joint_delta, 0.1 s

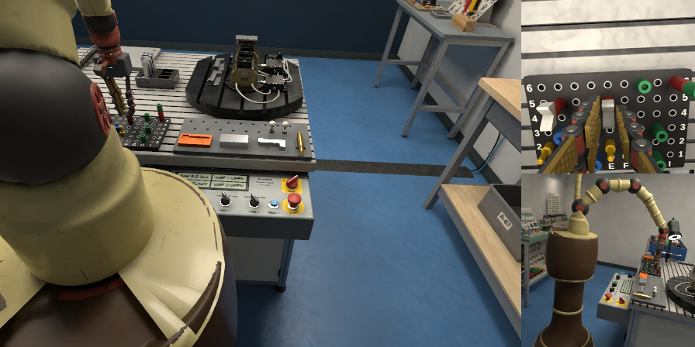R joints -7 40 31 69 0 40 20, 701 78 974, 0 0 -100, -23 -97 0, 20. Torso joints 410. Base. Camera -250 -154 1505, 72 -18 -67, -21 -98 4

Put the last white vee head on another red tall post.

R500501500499500501500504 B500500500
